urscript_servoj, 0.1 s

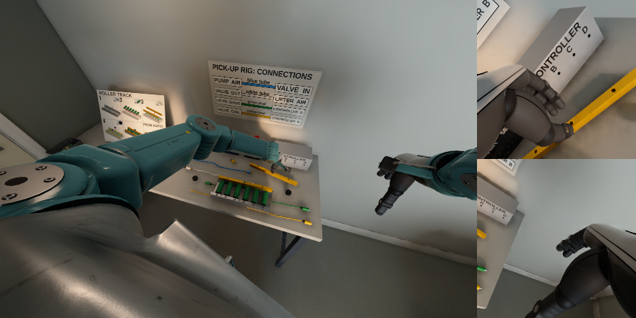R joints 70 31 -57 122 44 -108 68, 459 -114 347, 0 0 -100, 100 0 0, 96, tips 15 -12 123, 21 106 124, 4 106 125. L joints 73 20 -108 55 45 -38 73, 618 189 55, 0 0 -100, -100 -9 0, 24, tips 14 -27 124, 21 -66 125, 4 -66 126. Torso joints 410. Base. Head 35 47. Camera 102 46 667, 56 39 -73, 57 -82 0
servoj([1.2248, 0.5351, -0.9980, 2.1224, 0.7617, -1.8803, 1.1848]) # right
rq_move(0) # right
set_thumb([0.015, -0.012, 0.123]) # right
set_index([0.021, 0.106, 0.124]) # right
set_middle([0.004, 0.106, 0.125]) # right
servoj([1.2668, 0.3529, -1.8885, 0.9579, 0.7882, -0.6622, 1.2778]) # left
rq_move(191) # left
set_thumb([0.014, -0.027, 0.124]) # left
set_index([0.021, -0.066, 0.125]) # left
set_middle([0.004, -0.066, 0.126]) # left
set_torso([0.410])
set_base([0.000, 0.000, 0.0000])
set_head([0.6126, 0.8212])

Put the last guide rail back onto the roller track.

servoj([1.2497, 0.3457, -1.8863, 0.9365, 0.7731, -0.6452, 1.2853]) # left
rq_move(190) # left
set_thumb([0.015, -0.027, 0.124]) # left
